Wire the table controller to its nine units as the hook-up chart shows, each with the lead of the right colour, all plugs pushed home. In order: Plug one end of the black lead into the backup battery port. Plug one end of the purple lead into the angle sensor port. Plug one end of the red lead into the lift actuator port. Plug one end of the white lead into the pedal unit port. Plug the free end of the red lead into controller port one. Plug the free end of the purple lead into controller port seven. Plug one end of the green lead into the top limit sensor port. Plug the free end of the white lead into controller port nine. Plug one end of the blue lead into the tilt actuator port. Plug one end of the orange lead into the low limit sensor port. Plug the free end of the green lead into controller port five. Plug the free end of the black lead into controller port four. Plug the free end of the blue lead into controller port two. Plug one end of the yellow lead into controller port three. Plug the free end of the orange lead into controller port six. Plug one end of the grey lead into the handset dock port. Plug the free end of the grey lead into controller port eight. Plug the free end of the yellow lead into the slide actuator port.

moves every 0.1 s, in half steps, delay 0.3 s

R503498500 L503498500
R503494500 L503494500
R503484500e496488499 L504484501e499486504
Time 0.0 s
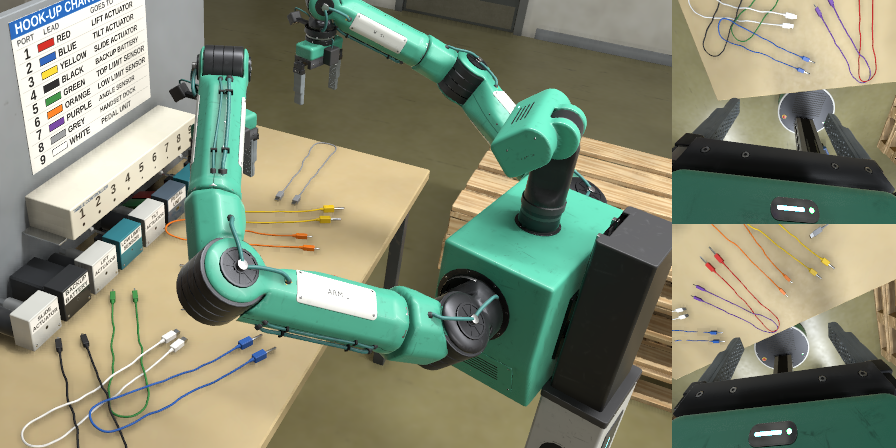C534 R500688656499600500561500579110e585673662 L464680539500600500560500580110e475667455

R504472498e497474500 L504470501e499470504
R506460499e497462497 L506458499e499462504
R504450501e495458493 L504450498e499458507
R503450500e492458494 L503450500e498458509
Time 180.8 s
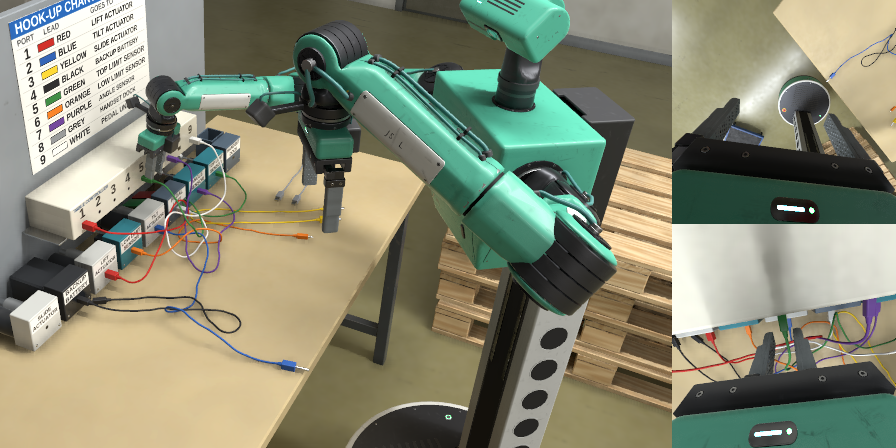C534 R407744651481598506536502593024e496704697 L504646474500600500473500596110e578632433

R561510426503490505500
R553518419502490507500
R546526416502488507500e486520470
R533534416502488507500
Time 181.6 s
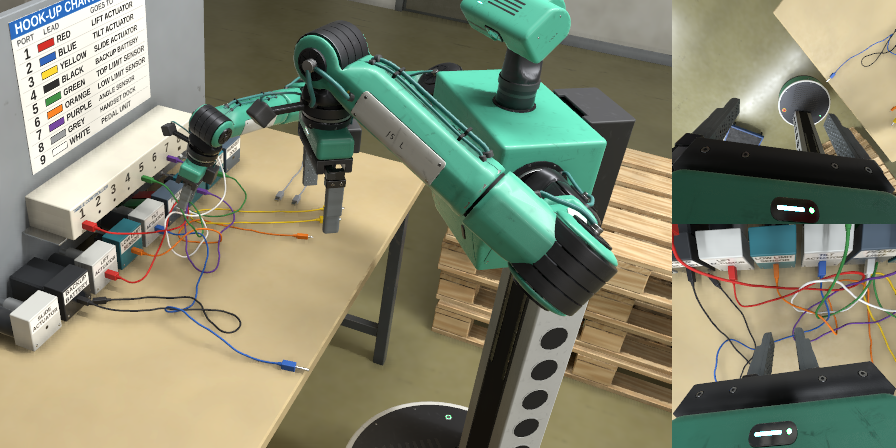C534 R431745619469595506522501598027e496710693 L505646474500600500473500596110e578633433

R501554423501490508500
R482560436501490508500e489524447
R463568454501488508500
R447570473501488508500
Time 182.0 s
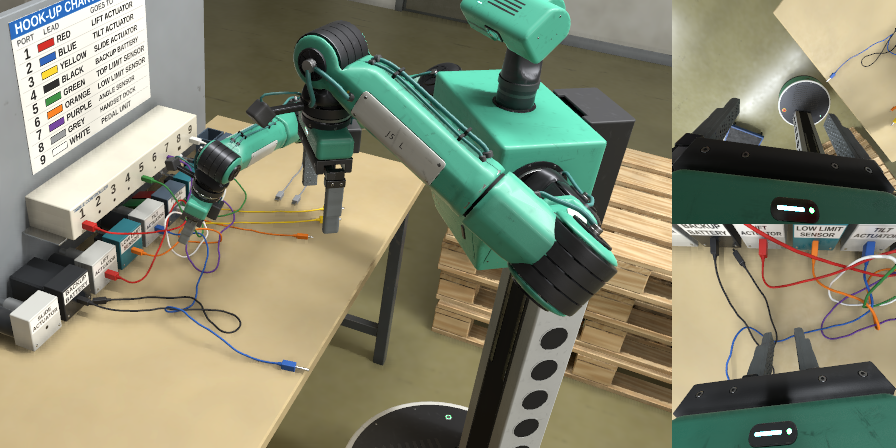C534 R433758598462593504512501599027e492720678 L505646474500600500473500596110e578632433

R437568485500490510500
R425556493498490509500
R416544499499490507500
R415526503e483492458
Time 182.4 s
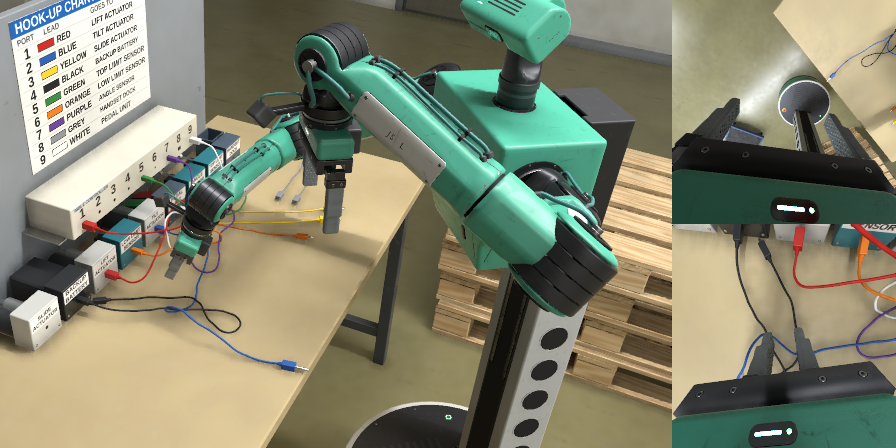C534 R426771588458590502505500600027e491724671 L505646474500600500473500596110e578632433

R424512505499498504500e480486458
R442502504
R465498505
R486496504
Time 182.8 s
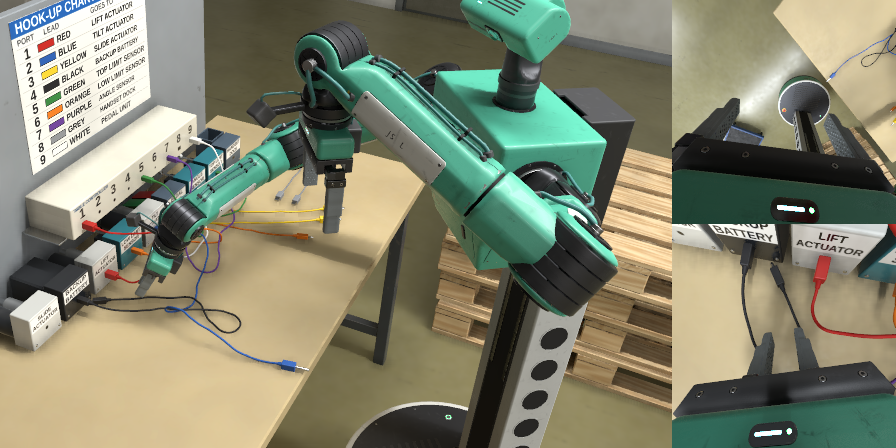C534 R406782587453588500499500600027e488724660 L505646474500600500473500596110e578632433

hold
R499498504
hold
R499498502
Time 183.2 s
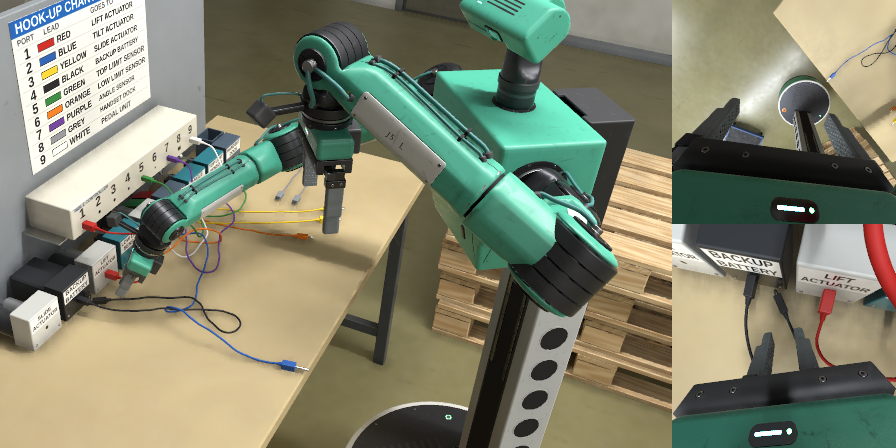C534 R399782587452588499499500600027e487723658 L505646474500600500473500596110e578632433

R490500502500498500500
R476504504500496500500
R468510505500496500500
R468518505500496500500
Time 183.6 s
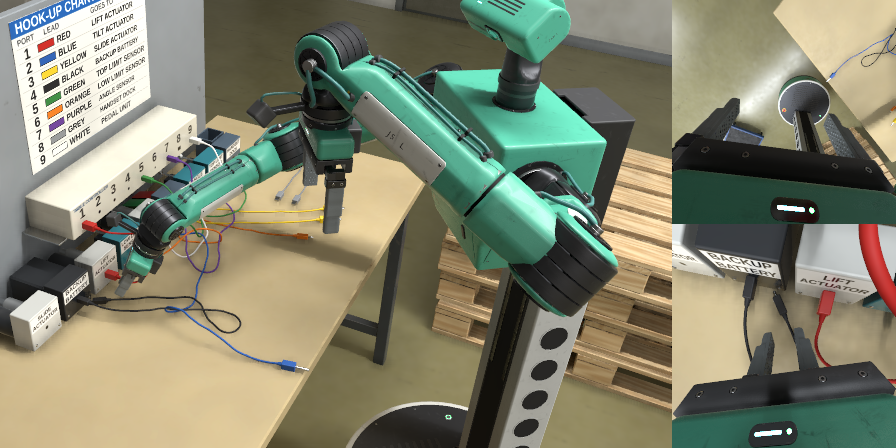C534 R399783587452588499499500600027e487723658 L505646474500600500473500596110e578632433

R481528505500496500500
R495532503500496500500
R502526501
R502516501
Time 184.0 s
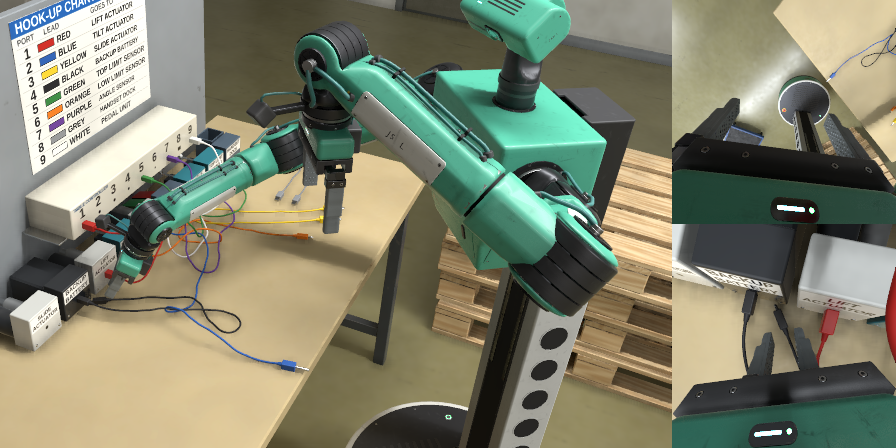C534 R392786588453588498495500600027e486723652 L505646474500600500473500596110e578632433

R496506499
R488500496
R485496496
R488496498
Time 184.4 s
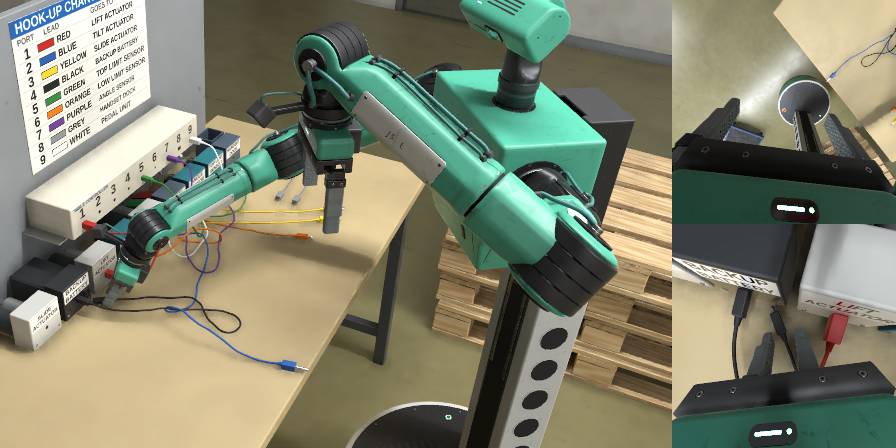C534 R391792588453588497494500600027e486724649 L505646474500600500473500596110e578632433

R494498501
R499498502
hold
R502496501499500502473
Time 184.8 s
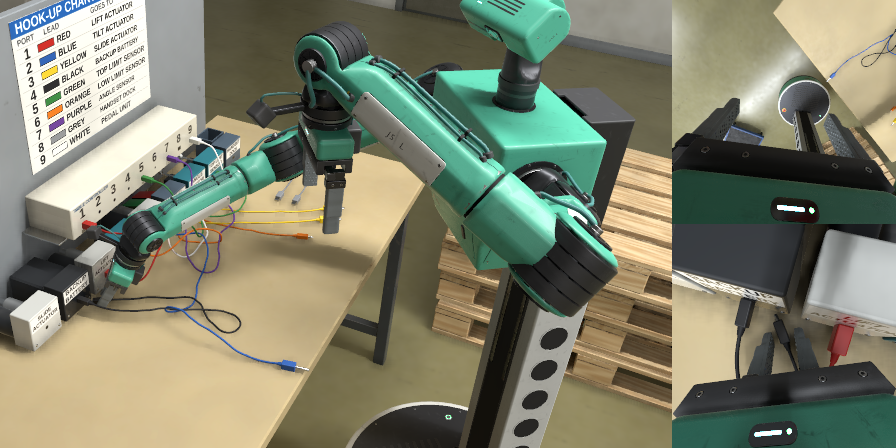C534 R388792587453588497494500600027e486724646 L505646474500600500473500596110e578632433

hold
hold
hold
R506498502
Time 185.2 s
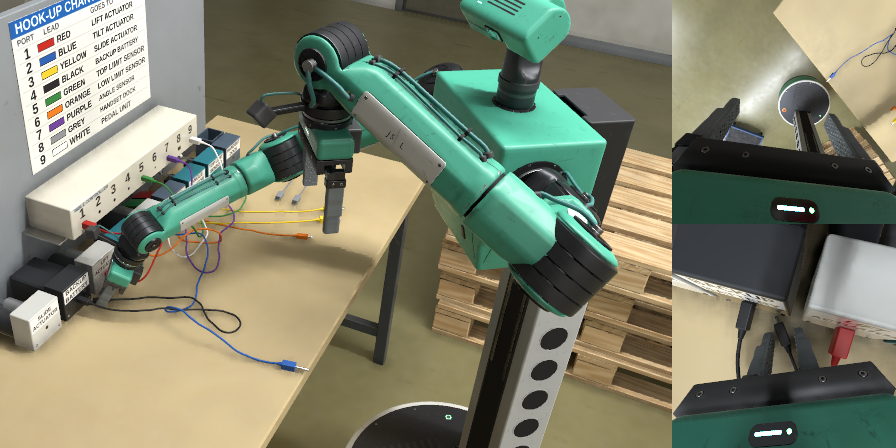C534 R388792587453588497494500600025e486723646 L505646474500600500473500596110e578632433

R522498508
R540496512
R553484517e508504556
R557470518
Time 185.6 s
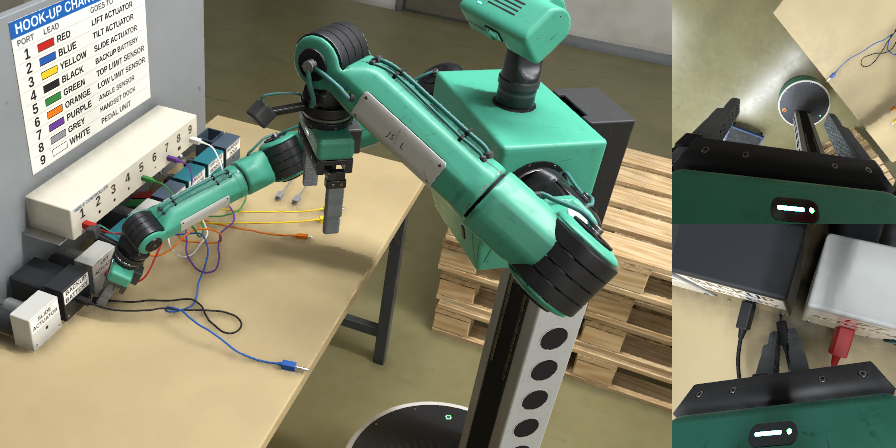C534 R388792587452588497494500600012e486724647 L505646474500600500473500596110e578632433

R538458513
R513450506
R502466501
hold
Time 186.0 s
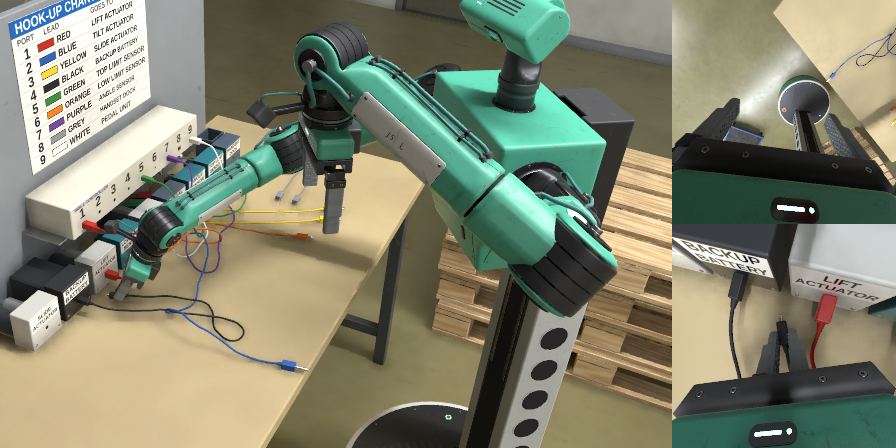C534 R399787591452588497494500600012e488724661 L505646474500600500473500596110e578633433

hold
R502496501
hold
hold
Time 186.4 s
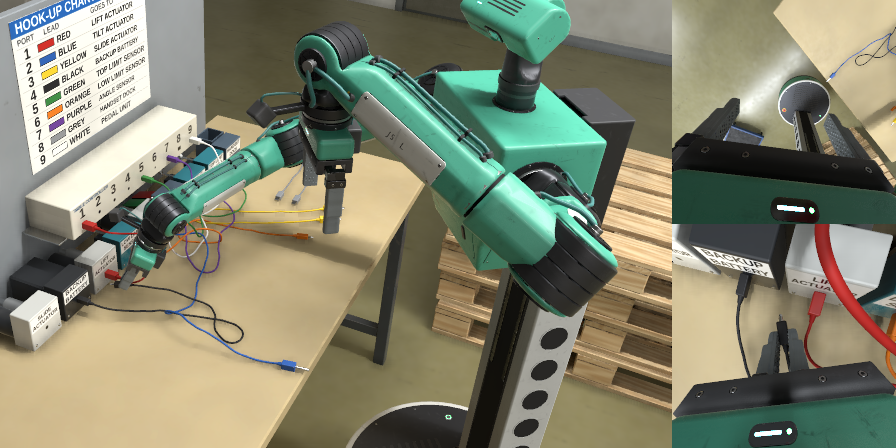C534 R400782591452588497494500600012e488723662 L505646474500600500473500596110e578633433

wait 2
R500498503
hold
R502498501
hold
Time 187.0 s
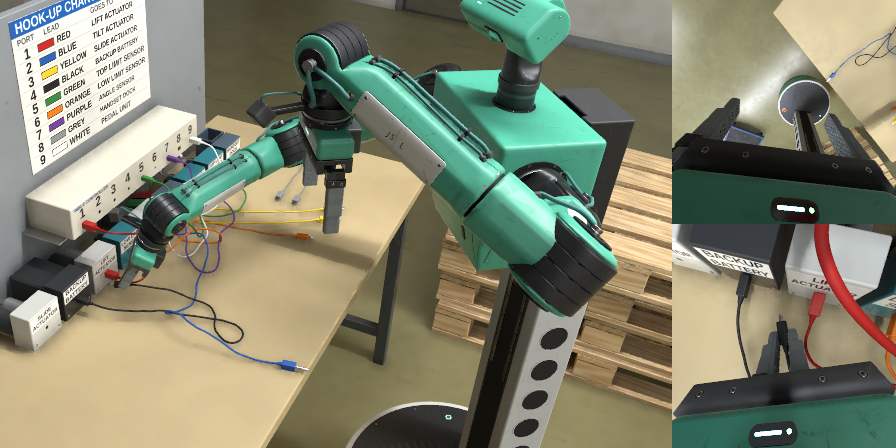C534 R400782591452588497494500600012e488723662 L505646474500600500473500596110e578633433

R513494500
R530486498
R549476496500504500500
R568468499500510500500
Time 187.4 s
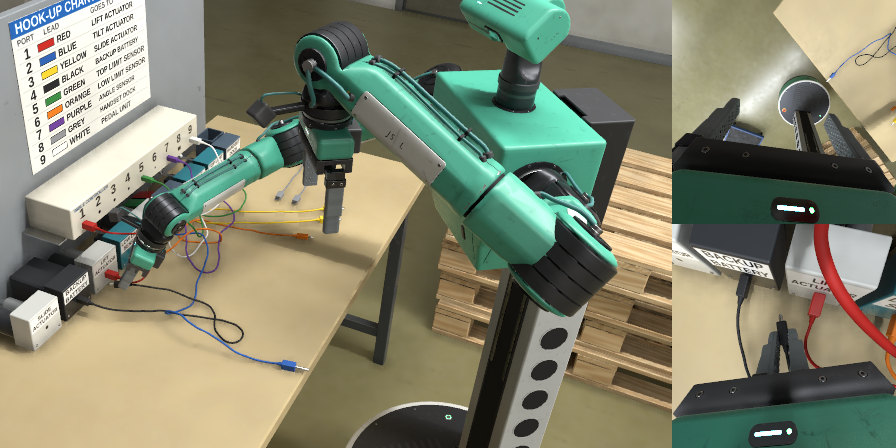C534 R400782591452588497494500600012e488723662 L505646474500600500473500596110e578633433

R570456506500512500500e507494529
R563444518500514500500
R551436529501516498500
R537430540501516498500
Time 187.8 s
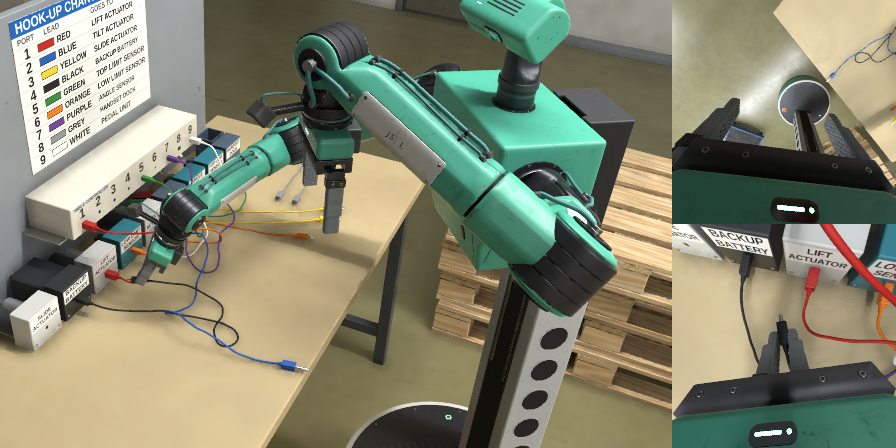C534 R412776590452588499499501600012e490724667 L505646474500600500473500596110e578633433

R525428549500516500500
R520430555500516500500
R511438563500516500500e502470538
R497448573500516500500e506468541
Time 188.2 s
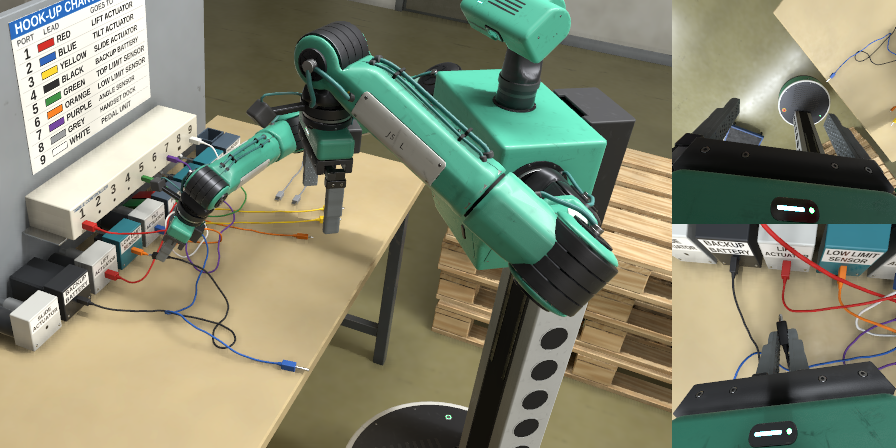C534 R422762597452588505510500600012e491720676 L505646474500600500473500596110e578632433

R487464580501516498500e511476540
R477480582501516498500e514482537
R470488584502516501500e513484534
R464492582502514501500e513488529
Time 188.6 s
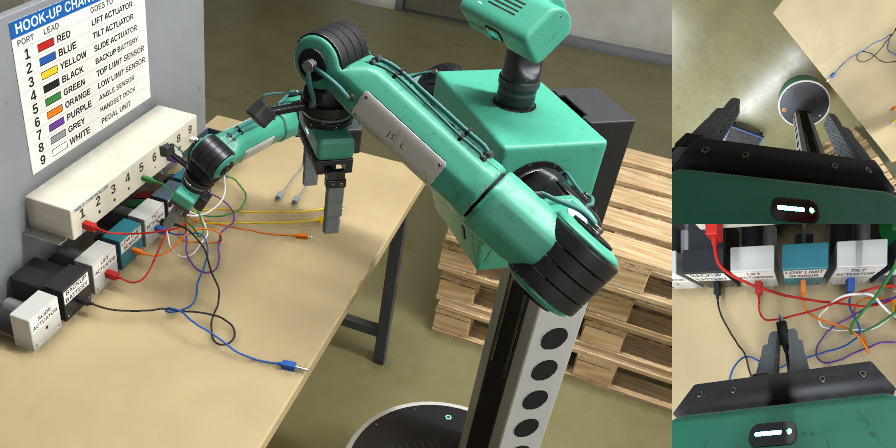C534 R422749614453588511523500597012e494713688 L505646474500600500473500596110e578632433

R457496571500512500500e506488518
R448504558500510500500
R447508542502506501500
R459508525
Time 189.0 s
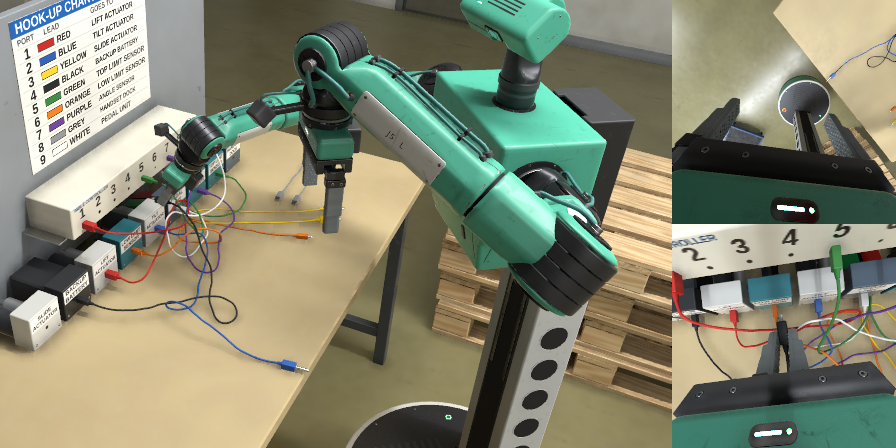C534 R414748631455588516534500594012e497710695 L505646474500600500473500596110e578633433

R473504514
R484502507
R492500504
hold
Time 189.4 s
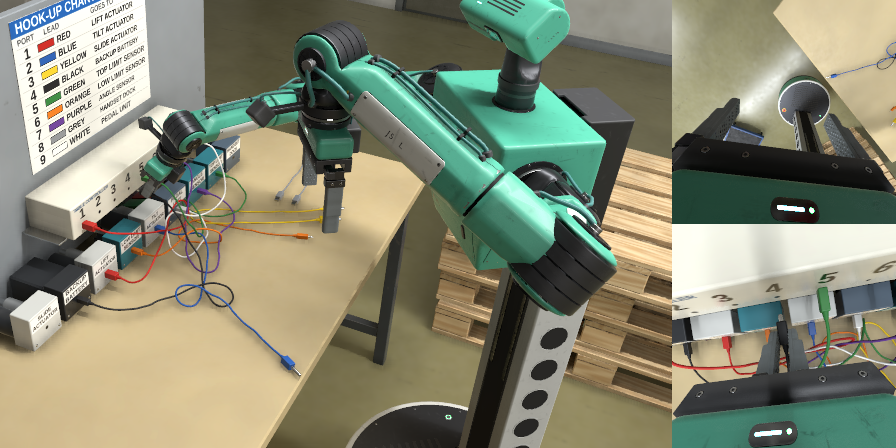C534 R405750637455588518536499593012e496709694 L504646474500600500473500596110e578633433

R502498501
hold
hold
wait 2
R503498500
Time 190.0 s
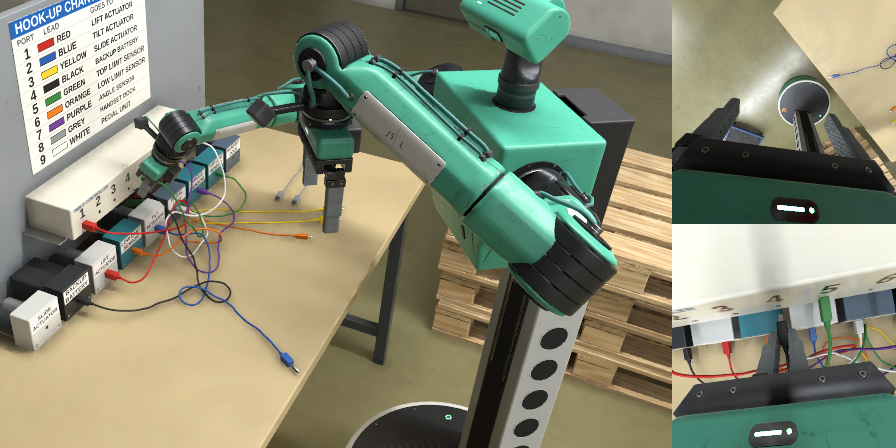C534 R403750638455587518536499593012e495710693 L505646474500600500473500596110e578633433

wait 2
R500498500499502502500
R496498502
R492496504
R492496504
R491498505
R489498507
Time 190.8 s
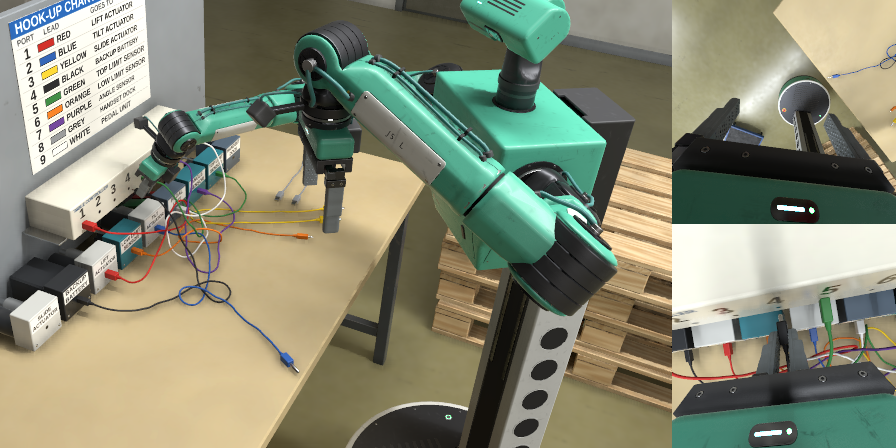C534 R402750638455587518537500593012e495710693 L505646474500600500473500596110e578633433

R488496505
R484498507
R484498507
R486498507
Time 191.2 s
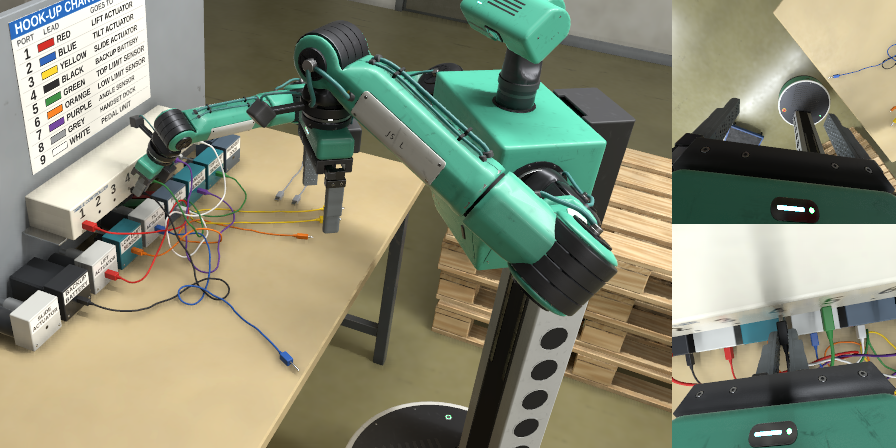C534 R400750639455587518537500593012e494709692 L505646474500600500473500596110e578633433

hold
hold
R499498502
R504498501
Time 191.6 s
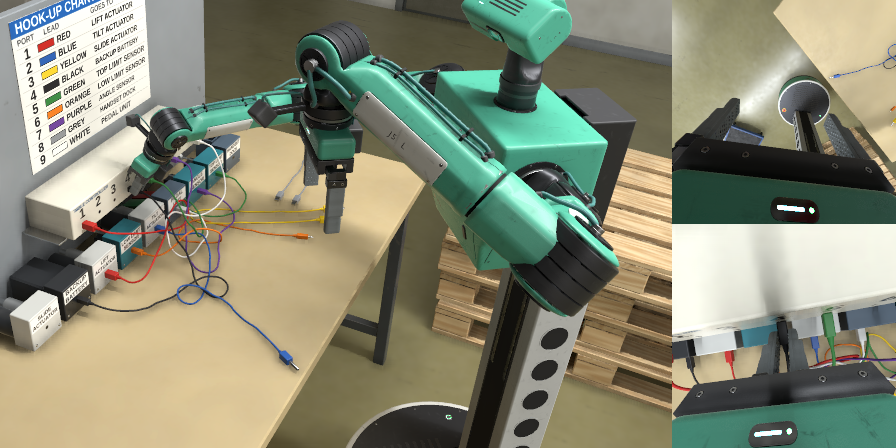C534 R398750640456588518537500593012e494709690 L505646474500600500473500596110e578633433

R506498499
hold
hold
R506498499500502500515
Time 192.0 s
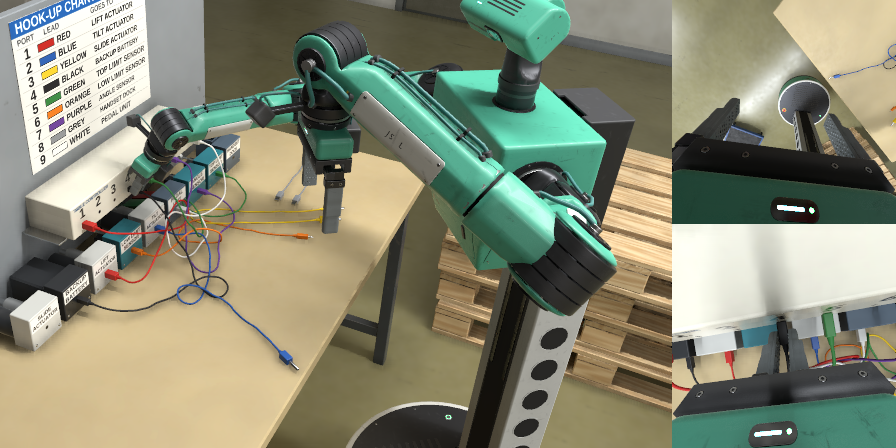C534 R398750640455587518537500593012e494709691 L504646474500600500473500596110e578633433

R506498499500502500513
hold
hold
R506488499
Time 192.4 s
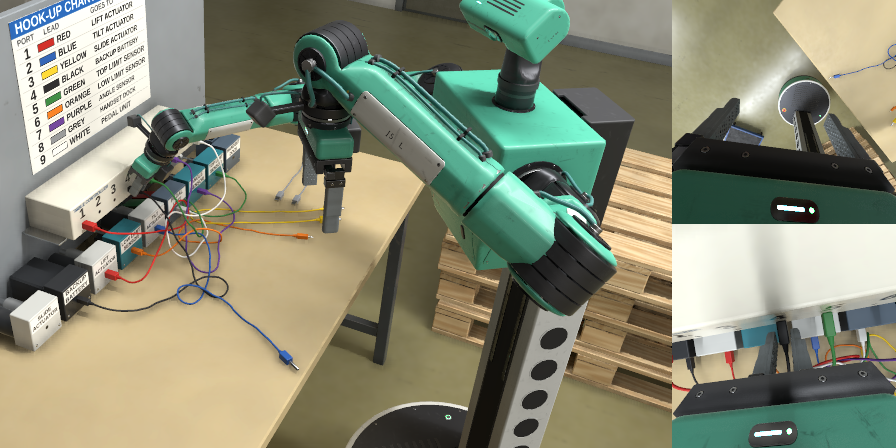C534 R398750640455587518538500593025e494710691 L504646474500600500473500596110e578633433

R514470496
R530454486500496500500
R550446474498492499500
R566456464500482497500e508486519
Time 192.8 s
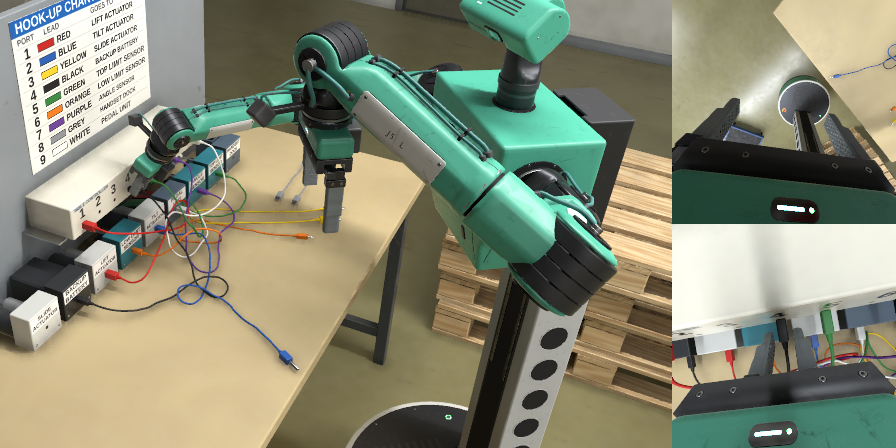C534 R399748640455587518538500593025e494709691 L504646474500600500473500596110e578633433

R576480451500464497500e516488528
R580498446500452497507
R580504444500446497500
R578508442500444497500
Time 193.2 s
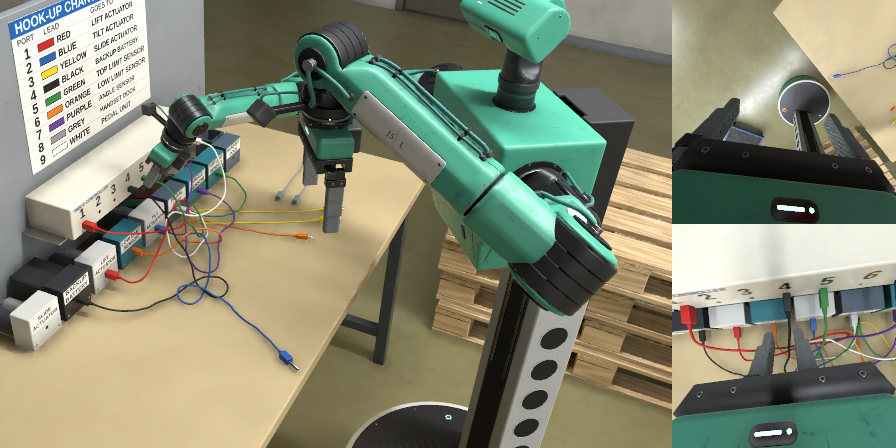C534 R413739631453588511523500597025e497706697 L505646474500600500473500596110e578632433

R576512438500442497500
R573516436501442496500
R572520435501444496500
R569522435501444496500
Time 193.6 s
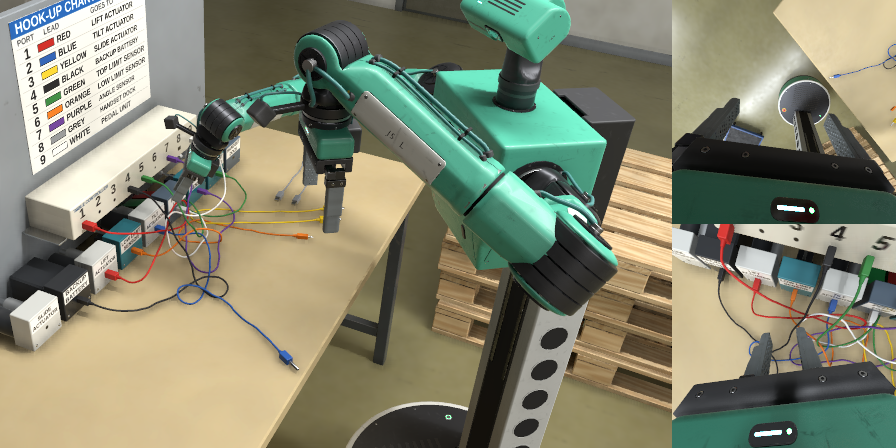C534 R430740618454588491481500598032e501706703 L505646474500600500473500596110e578632433

R567524434500444497500
R566524432500444497500
R566526432503444497500e485510477
R564526431503444497500
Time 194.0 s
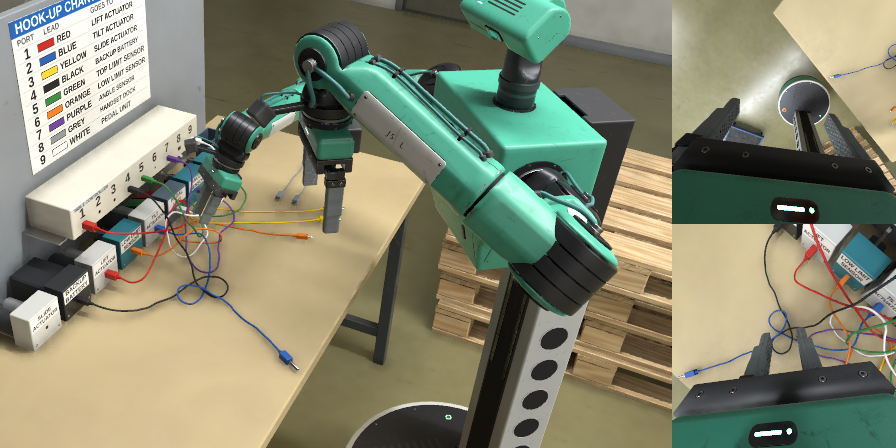C534 R443745605462589476446499584032e502708702 L505646474500600500473500596110e578632433

R563526433501444498500
R564526434501444498500
R564524434503444500500
R564526434503444500500
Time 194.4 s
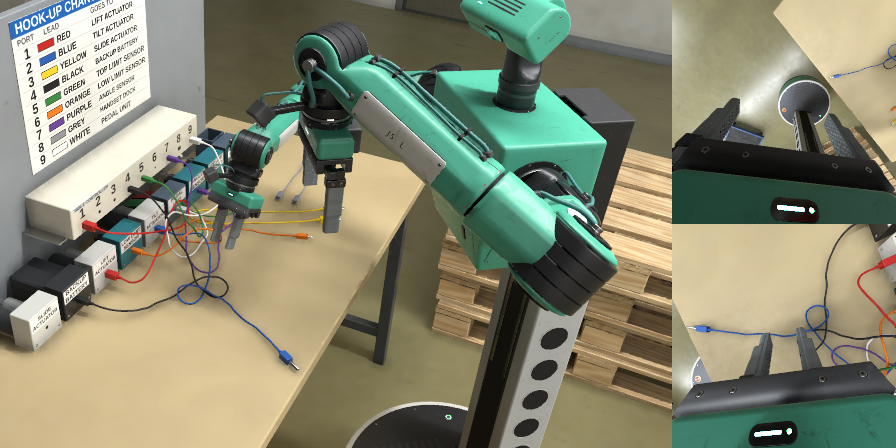C534 R458752588479591463413499549032e499712696 L505646474500600500473500596110e578633433

R563532435503444500500
R561536438503444500500
R559542440503446500500
R560548443503446500500
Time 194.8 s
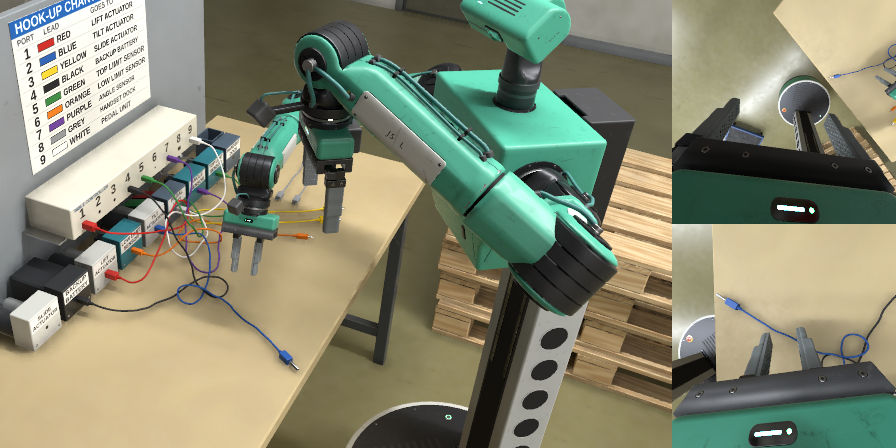C534 R470757575494592460401499513032e495715688 L505646474500600500473500596110e578633433

R557554446503444500500
R553556451503446500500
R550558455502452501500
R542550465502464501500e495516447
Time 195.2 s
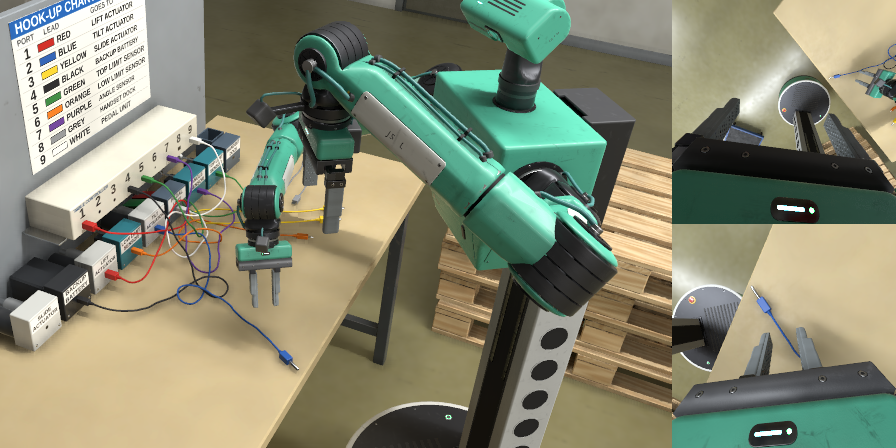C534 R483768561510593464405499470032e491721675 L505646474500600500473500596110e578633433

R529534477502480501500
R516518487499490502500
hold
hold
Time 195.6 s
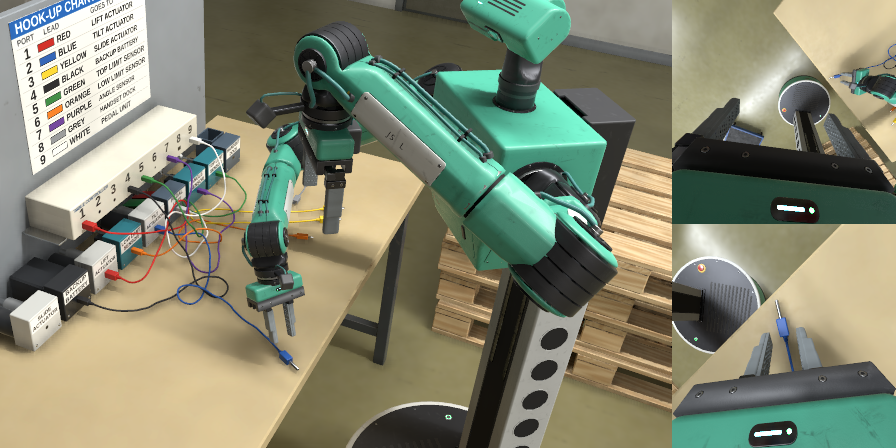C534 R493780551521593471419500441032e489726661 L505646474500600500473500596110e578632433

hold
hold
hold
hold
hold
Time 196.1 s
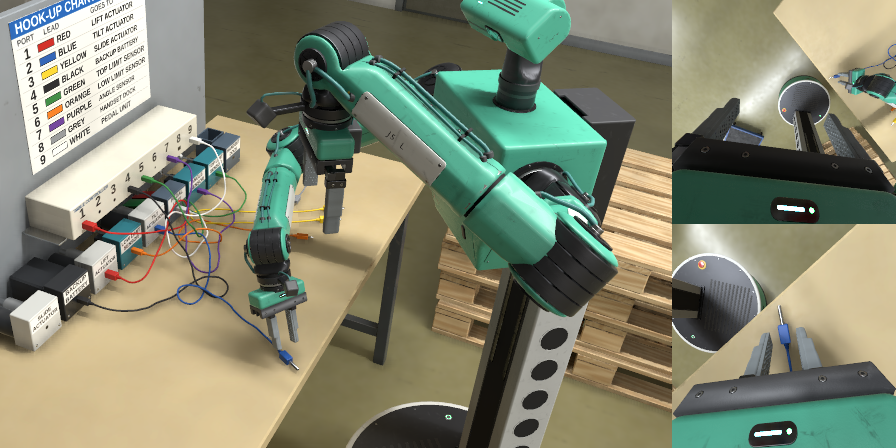C534 R494782550521593471421499439032e489727659 L505646474500600500473500596110e578633433

R502498504
hold
R500500503
hold
R502500501
R502512504
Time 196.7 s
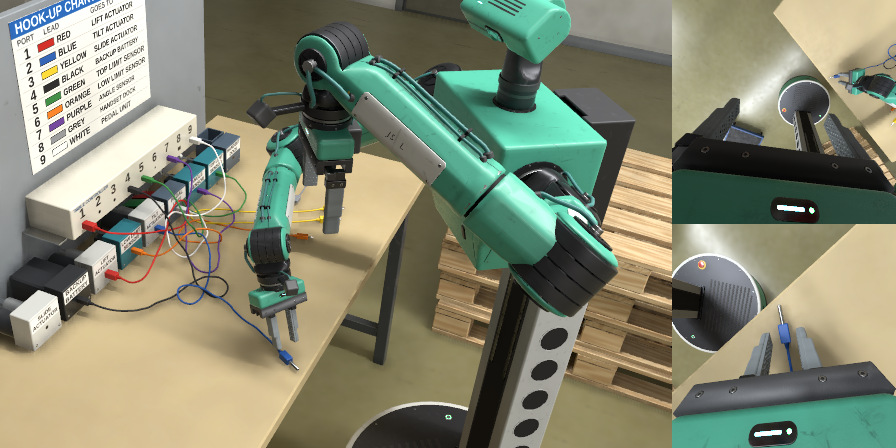C534 R494782550521593471421499439032e489727659 L505646474500600500473500596110e578633433

R502526504
R502536504500498500500
R502540504
R502530504
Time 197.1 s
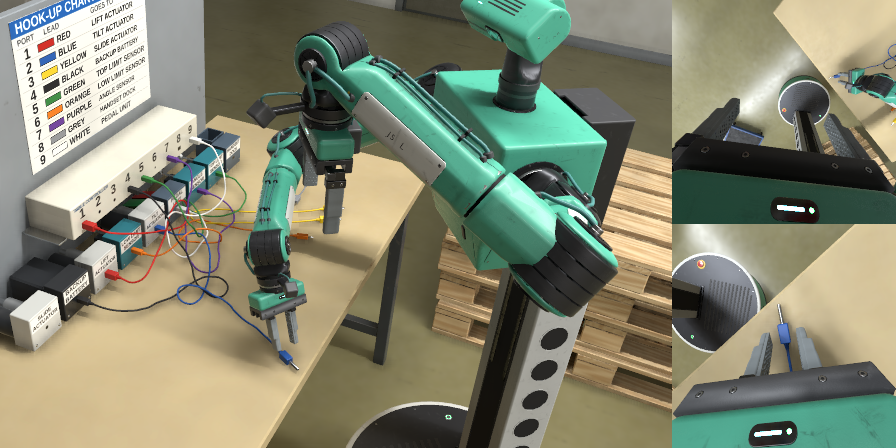C534 R494785551521593471421499439032e490728660 L505646474500600500473500596110e578633433

R500518503500500500500
hold
hold
R502498501502500501468
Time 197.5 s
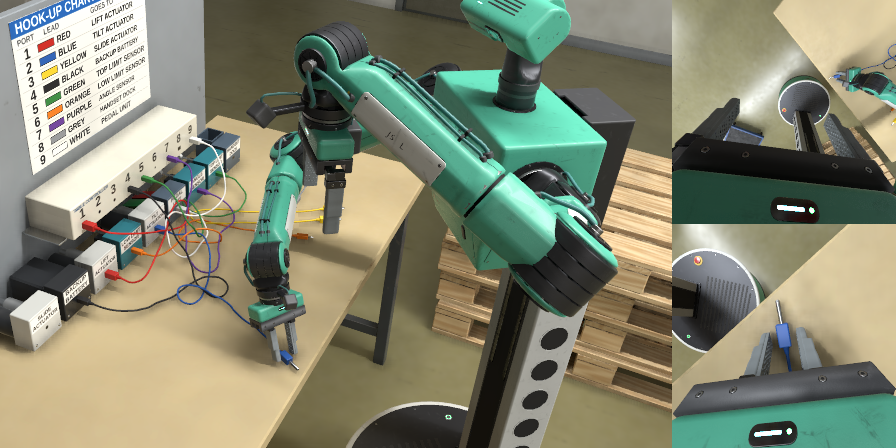C534 R494791551522593471421499438032e492730659 L505646474500600500473500596110e578632433

hold
hold
hold
R500496503
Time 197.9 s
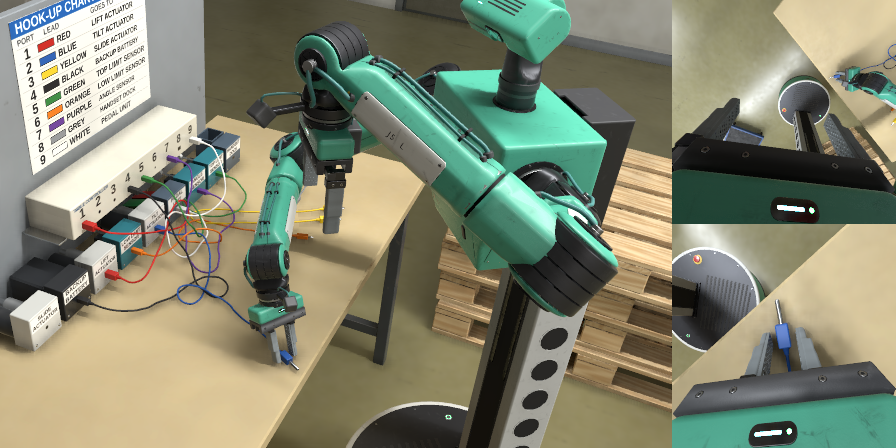C534 R494792551522593472421500438019e492731659 L505646474500600500473500596110e578632433

R500480503
R502460501
R502448501
R500448503
R502468501
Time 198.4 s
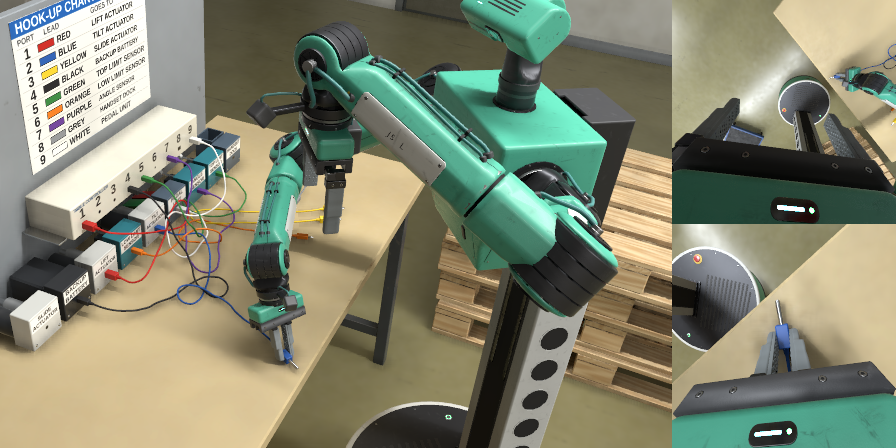C534 R494790551522594472421500438015e491730659 L505646474500600500473500596110e578633433

R503488503
hold
R502498501
hold
